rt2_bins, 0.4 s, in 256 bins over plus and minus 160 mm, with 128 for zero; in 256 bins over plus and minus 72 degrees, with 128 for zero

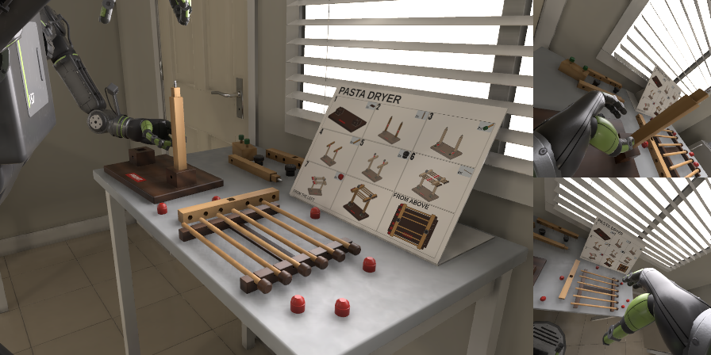R 286 -72 415, 0 0 -100, 100 0 0, 96, tips 15 -12 123, 21 106 124, 4 106 125, -13 107 122, -28 104 102. L 332 319 118, 39 -89 -23, -92 -40 0, 44, tips 15 -17 124, 24 -76 125, 6 -77 126, -10 -40 64, -22 -39 56. Base. Camera 274 -829 401, 25 91 -33, 96 -27 0

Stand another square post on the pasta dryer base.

0 128 128 128 128 128 128 0 128 128 128 128 128 128 128 128 128 128 128 128 128 128 128 131 160 155 167 143 128 137 128 128 128 128 128 128 128 128 128 128 129 129 128 128 129 128 128 128
